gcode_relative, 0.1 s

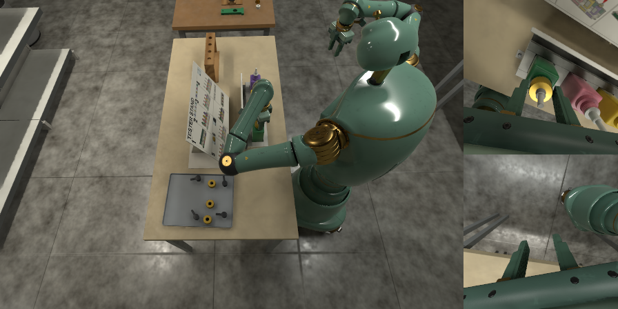R 361 -314 223, 0 0 -100, -94 35 0, 40. L 362 204 151, -1 0 -100, 87 -50 -1, 40. Base. Camera -18 704 1071, 34 -30 -89, -70 -71 -3

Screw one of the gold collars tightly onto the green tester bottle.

T2 G91 G1 X0.0 Y0.0 Z0.0 A0.0 B0.0 C0.0 S47.3
